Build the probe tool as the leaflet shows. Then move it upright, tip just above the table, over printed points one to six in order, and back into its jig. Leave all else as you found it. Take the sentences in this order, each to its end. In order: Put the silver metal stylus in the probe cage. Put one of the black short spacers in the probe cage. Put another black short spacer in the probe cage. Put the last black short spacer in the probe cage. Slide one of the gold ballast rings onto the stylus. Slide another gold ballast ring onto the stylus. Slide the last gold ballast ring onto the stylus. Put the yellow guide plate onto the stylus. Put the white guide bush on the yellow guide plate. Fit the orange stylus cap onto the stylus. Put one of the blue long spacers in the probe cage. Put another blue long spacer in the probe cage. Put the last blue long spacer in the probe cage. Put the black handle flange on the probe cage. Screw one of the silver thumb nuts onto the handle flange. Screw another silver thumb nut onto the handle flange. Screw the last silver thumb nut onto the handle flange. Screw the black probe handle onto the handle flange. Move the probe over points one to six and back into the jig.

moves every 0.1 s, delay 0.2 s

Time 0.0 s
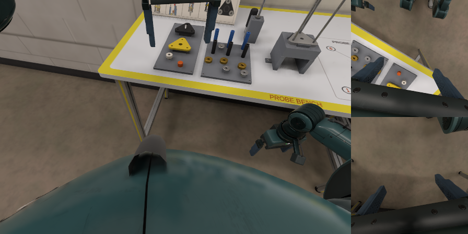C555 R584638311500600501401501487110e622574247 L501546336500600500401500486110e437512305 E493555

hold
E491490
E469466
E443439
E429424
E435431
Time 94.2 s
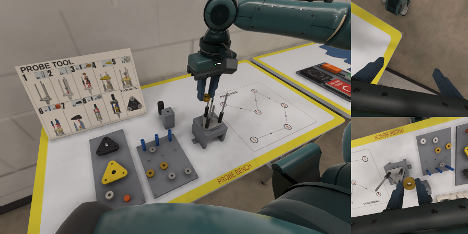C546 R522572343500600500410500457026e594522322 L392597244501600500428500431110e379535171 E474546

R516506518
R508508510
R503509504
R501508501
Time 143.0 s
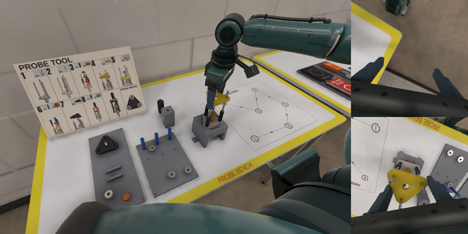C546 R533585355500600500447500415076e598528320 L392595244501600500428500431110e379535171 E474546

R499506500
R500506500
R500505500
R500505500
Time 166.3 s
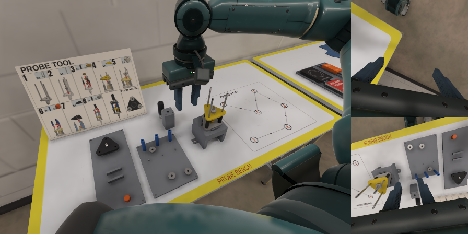C546 R507572333501600501410501457036e580518329 L392597244501600500428500431110e379536171 E474546

R467501471
R466501470
R465500470e458490503
R465499469
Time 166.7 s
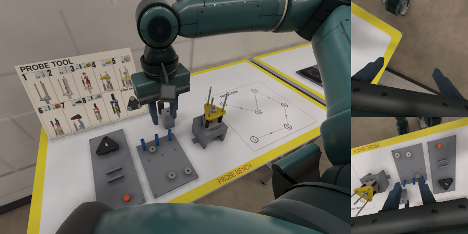C546 R491571318501600501410501457037e564514333 L392597244501600500428500431110e379536171 E474546

R466499470500500501500
R467504470
R468510472
R472521476
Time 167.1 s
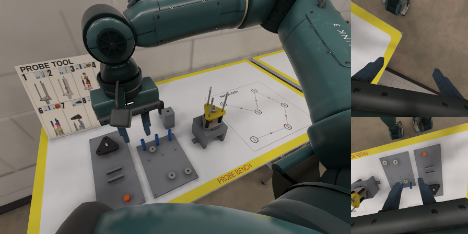C546 R476571305501600501410501456037e545511333 L392597244501600500428500431110e379536171 E474546

R478531481e468510496
R487538488
R493541495
R498544498
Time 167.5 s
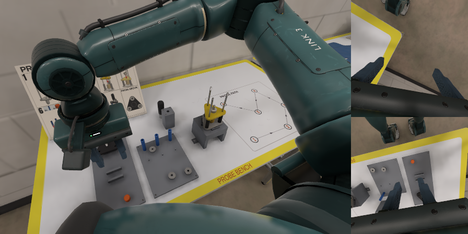C546 R464580294501600501410501457037e528513331 L392597244501600500428500431110e379536171 E474546

R499545499
R499545499e492522500
R499544499 Le500501500
R500541499
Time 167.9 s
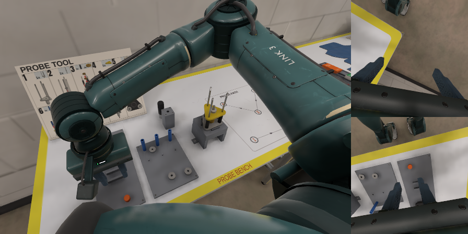C546 R462599292501600501410501456037e523523332 L392597244501600500428500431110e379536171 E474546

R500538499
R500533500
R500526500
R500518500
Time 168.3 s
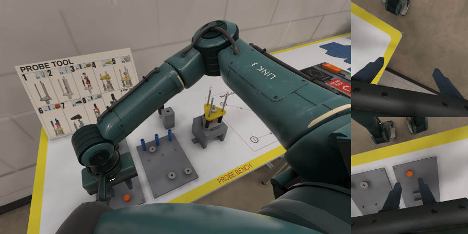C546 R462617292500600501410501456037e519532331 L392597244501600500428500431110e379535171 E474546

R500511500
hold
R500501501
hold
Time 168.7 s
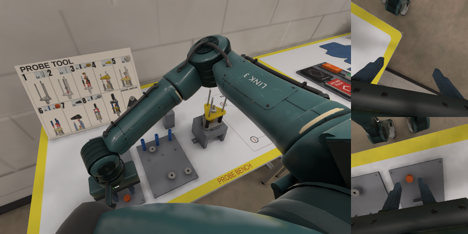C546 R462625292500600501410501456037e518538331 L392597244501600500428500431110e379535171 E474546

hold
R500502500
R499505500
R499509500
R500512501
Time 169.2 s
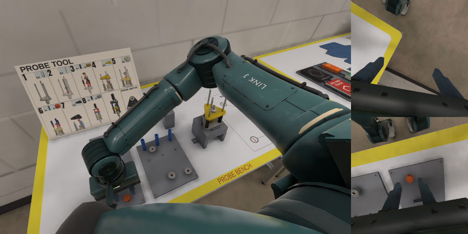C546 R462626292500600501410500456037e518538331 L392597244501600500428500431110e379535171 E474546

R500513500
R500512500
R500509499
R501506499
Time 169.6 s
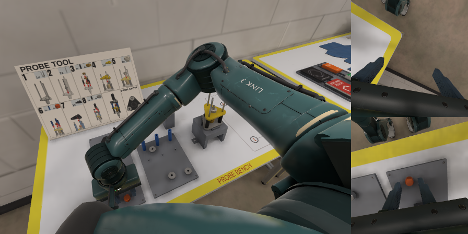C546 R462630292500600501410500456037e518541330 L392597244501600500428500431110e379535171 E474546

hold
hold
R500500500500500500463
hold
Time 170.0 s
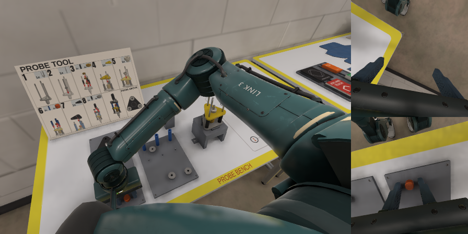C546 R462633292500600501410501456037e517543330 L392597244501600500428500431110e379535171 E474546

hold
hold
hold
hold
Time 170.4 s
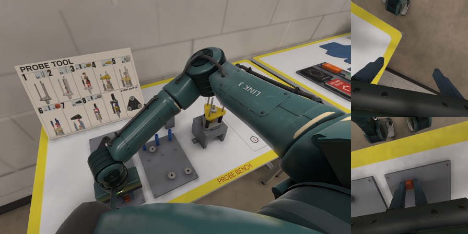C546 R462633292500600501410501456018e517543330 L392597244501600500428500431110e379535171 E474546

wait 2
R499496500
R499491500
R499484500
R500478500e501484502
R500471500 Le500500500
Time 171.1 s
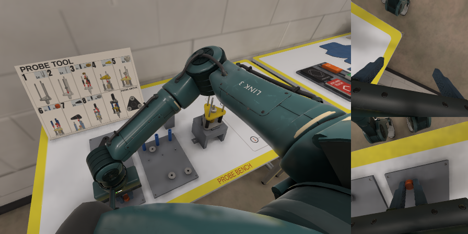C546 R462631292500600501410500456018e517542330 L392597244501600500428500431110e379535171 E474546

R500465500
R500460501
R501459502
R501456501
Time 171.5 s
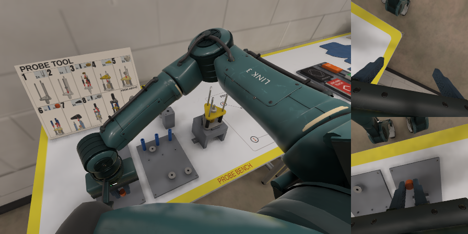C546 R462621292500600501410500456018e519533331 L392596244501600500428500431110e379535171 E474546

R501456500
R501455499
R500455500
R501456501e509475497
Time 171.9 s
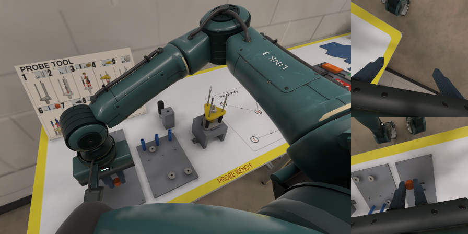C546 R462601292500600501410500456018e523524332 L392597244501600500428500431110e379535171 E474546

R504457504
R511461511
R519468518
R526480524
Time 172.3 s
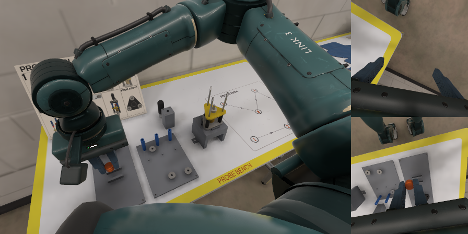C546 R463583293500600501410500456018e527513331 L392596244501600500428500431110e379536171 E474546

R530490527
R533497528e542501504
R533499528
R533499528
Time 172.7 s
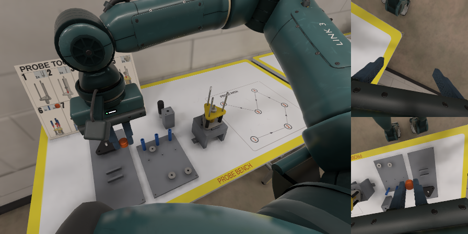C546 R473571303500600500410500456018e542510333 L392596244501600500428500431110e379535171 E474546

R533499529
R533499530
R532499530
R533500530e536506492
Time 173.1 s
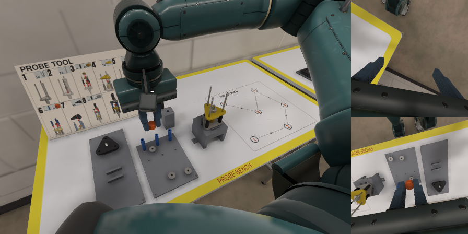C546 R486571313500600500410500456018e560513333 L392597244501600500428500431110e379535171 E474546

R533501530
R534500530
R534500530
R534500529
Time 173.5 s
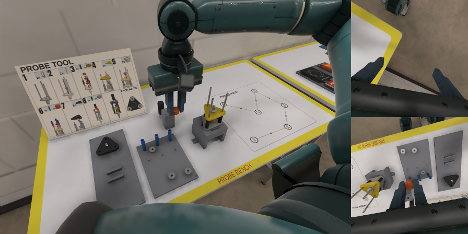C546 R501571328500600500410500456018e576517330 L392597244501600500428500431110e379535171 E474546

R533500528
R532500529
R530501530
R529502529e515503490
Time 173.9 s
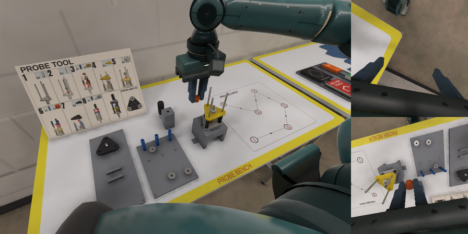C546 R516571341500600500410500456018e589521325 L392597244501600500428500431110e379535171 E474546

R528502526
R523505520
R517510514
R509511507
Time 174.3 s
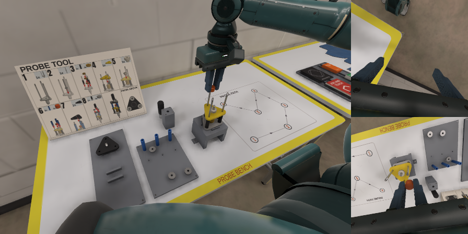C546 R529572353500600500410500456018e595523321 L392597244501600500428500431110e379535171 E474546

R503509502
R500507500
R500506500
R500507499
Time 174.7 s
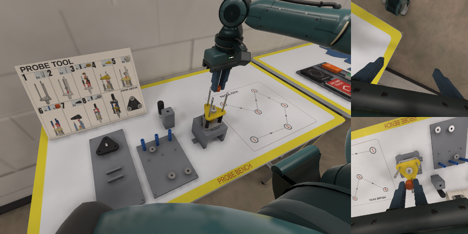C546 R533576357500600501410501456018e597525320 L392597244501600500428500431110e379535171 E474546

R500509498
R500513499
R500516500
R500516501
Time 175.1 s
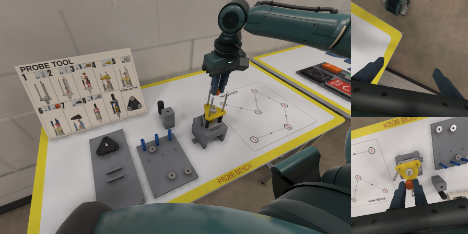C546 R533579357500600501410501456018e598526320 L392597244501600500428500431110e379535171 E474546

R499515500
R499514500
R499511500
R500506500
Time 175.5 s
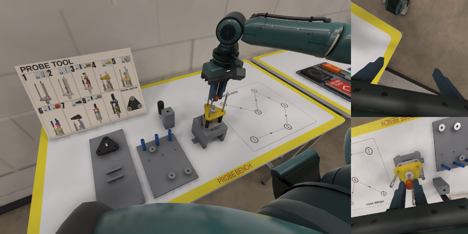C546 R533586357500600500410501457018e598528320 L392597244501600500428500431110e379535171 E474546

hold
hold
R500501499
R500503499
hold
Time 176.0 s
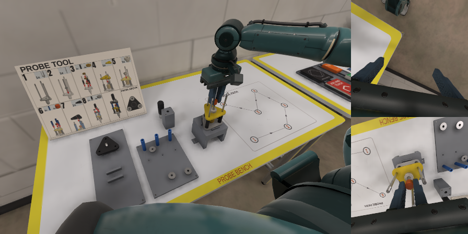C546 R533589357500600501410501456018e598529320 L392597244501600500428500431110e379535171 E474546

hold
hold
R501501501
R502502501
R501503500
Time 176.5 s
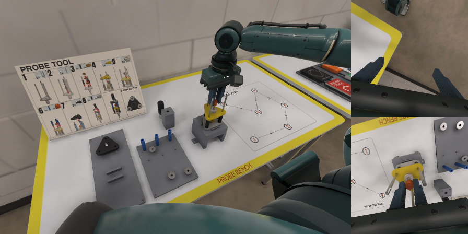C546 R533589357500600501410501456018e598529320 L392597244501600500428500431110e379535171 E474546

R500503500
R500502500
hold
hold
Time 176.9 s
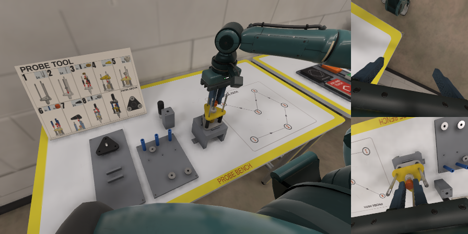C546 R533591357500600501410501456018e598530320 L392597244501600500428500431110e379535171 E474546

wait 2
R500501500
R500502500
hold
R501501500
R501501500
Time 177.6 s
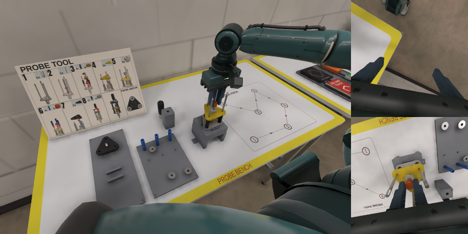C546 R533591357500600501410501456018e598530320 L392597244501600500428500431110e379535171 E474546

R500502500
hold
R500501500
R500501500
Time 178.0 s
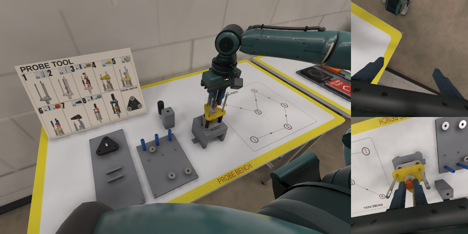C546 R534592357500600501410501456018e598530320 L392597244501600500428500431110e379535171 E474546

hold
R500501501
R500502501
hold
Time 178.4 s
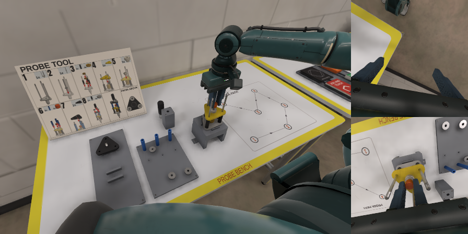C546 R534592357500600501410501456018e598530320 L392597244501600500428500431110e379535171 E474546

R500502500
hold
R500501500
R500502500
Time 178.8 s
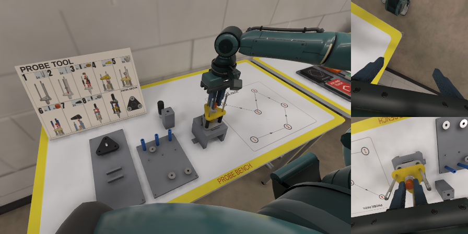C546 R534593357500600501410501456018e598530320 L392597244501600500428500431110e379535171 E474546

hold
R500503499
hold
R500504500
hold
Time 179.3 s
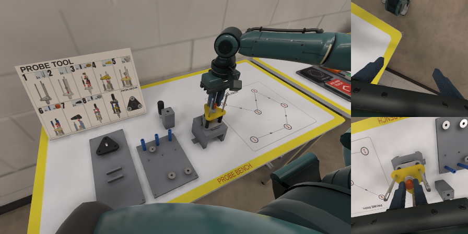C546 R533593357500600501410501456018e598530320 L392597244501600500428500431110e379535171 E474546

R500505500
R501506500
hold
R500507500
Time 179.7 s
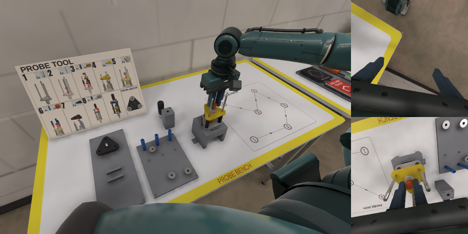C546 R533593357500600501410501456018e598530320 L392597244501600500428500431110e379536171 E474546

R500508500e499498500
R500501501500500500500 Le500500500
Re501503500
hold
